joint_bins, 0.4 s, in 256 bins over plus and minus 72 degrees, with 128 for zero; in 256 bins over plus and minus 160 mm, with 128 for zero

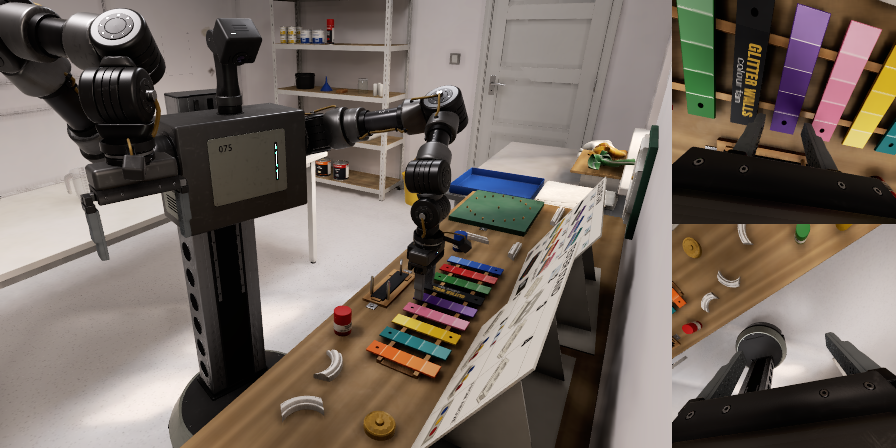R joints -25 147 35 102 -71 47 141, 472 -365 334, 0 0 -100, 0 -100 0, 110. L joints 108 27 -126 103 -60 9 1, 525 238 36, 0 0 -100, 30 -95 0, 51. Torso joints 655. Base. Camera 1125 -531 622, -71 58 -40, 63 77 0

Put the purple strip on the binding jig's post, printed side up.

128 128 128 128 128 128 128 255 125 127 128 127 129 126 128 118 128 128 128 128
